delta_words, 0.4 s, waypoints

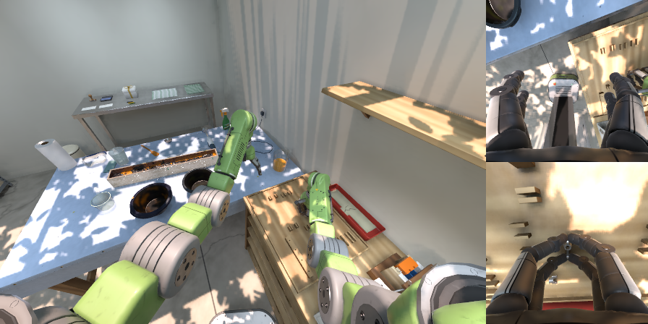R 334 806 459, 0 100 0, -35 0 94, 0, tips 18 -6 147, 18 8 147, -18 8 146, -18 -6 146. L 2 544 518, 0 100 0, 100 0 6, 126, tips 18 74 147, 18 -74 147, -18 -74 147, -18 74 147. Base. Camera 837, 0 69 73, 100 0 0

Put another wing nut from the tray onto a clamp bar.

R right 4 up 23 near 5 ccw 2 open 1t500509496i500485493m500488495r500512494 L right 0 tipaway 0 B500500500
